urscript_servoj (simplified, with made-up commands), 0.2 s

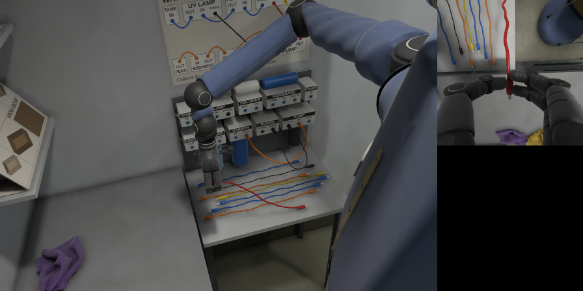R joints 83 56 -105 113 -71 -11 23, 637 -333 991, 0 3 -100, -54 84 2, 6, tips 0 -17 158, 15 9 160, -15 15 160. Torso joints 935. Base. Camera 155 474 1883, 38 -70 -61, -91 -41 -9
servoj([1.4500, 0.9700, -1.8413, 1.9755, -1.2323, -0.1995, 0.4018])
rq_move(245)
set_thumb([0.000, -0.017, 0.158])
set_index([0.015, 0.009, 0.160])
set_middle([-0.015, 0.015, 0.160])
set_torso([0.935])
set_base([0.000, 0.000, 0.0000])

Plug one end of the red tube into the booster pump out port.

servoj([1.5130, 1.0274, -1.7986, 2.0388, -1.3205, -0.1483, 0.4977])
rq_move(255)
set_thumb([0.000, -0.015, 0.157])
set_index([0.015, 0.006, 0.158])
set_middle([-0.015, 0.013, 0.158])
set_base([0.000, 0.000, -0.0002])
